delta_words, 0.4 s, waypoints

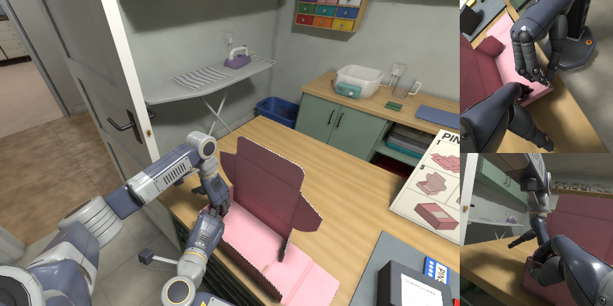R -81 567 362, -11 69 72, 48 -60 64, 2, tips 18 38 123, 21 54 123, 4 57 123, -12 56 122, -28 58 109. L -80 595 442, -35 89 29, -70 -45 55, 96, tips 15 12 123, 20 -99 126, 4 -107 125, -12 -107 121, -28 -103 103. Base. Head 14 40. Camera 1488, 0 65 76, 100 0 0

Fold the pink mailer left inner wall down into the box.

R right 3 down 5 away 4 tipaway 0 close 2t498514495i499491497m500500500r500499500l500499500 L left 2 down 4 away 1 tipleft 2t500500501i500509502m499484496l500498500 B500500500
